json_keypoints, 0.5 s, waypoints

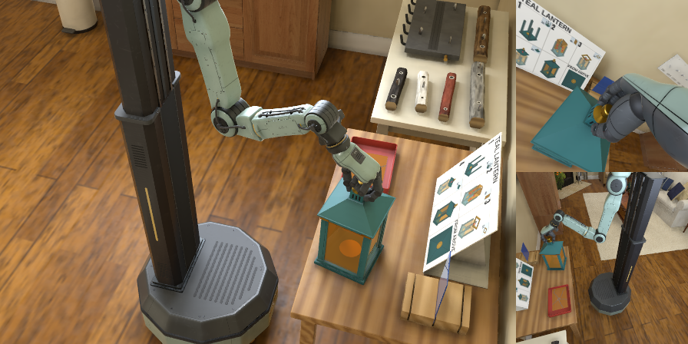R 571 -155 304, 0 0 -100, 97 -24 0, 34, tips 20 29 148, 30 82 150, 8 82 150, -13 51 67. Base. Camera 619 -1318 1517, -20 68 -71, 96 27 -1
{"arm": {"points": [570.5, -154.7, 423.7, 544.6, -148.0, 303.7, 597.1, -161.0, 303.8], "thumb": [19.6, 28.7, 148.4], "index": [30.0, 82.0, 149.8], "middle": [8.2, 81.8, 149.9], "ring": [-13.3, 51.3, 67.1]}, "base": [0.0, 0.0, 0.000]}

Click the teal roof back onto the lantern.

{"arm": {"points": [570.7, -154.3, 412.9, 552.2, -149.4, 292.9, 590.2, -159.0, 293.0], "thumb": [20.6, 55.7, 141.4], "index": [30.0, 69.0, 146.8], "middle": [7.5, 67.4, 144.9], "ring": [-13.3, 50.5, 67.6]}, "base": [0.1, 0.0, 0.000]}
